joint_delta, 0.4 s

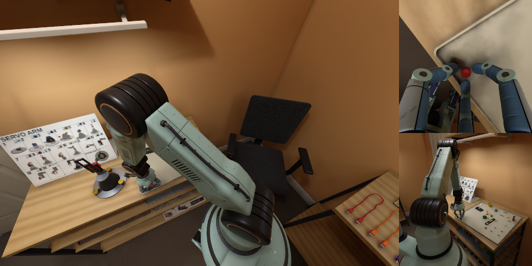R joints -16 39 117 -6 18 102, 402 122 821, 0 0 -100, 17 -99 0, 28, tips 0 -22 147, 19 11 147, -19 11 147. Torso joints 302. Base. Head -48 48. Camera 23 151 1553, 45 -50 -74, -74 -67 0

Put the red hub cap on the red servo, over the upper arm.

R500503499499498501500t500500500i500500500m500500500 B500500500
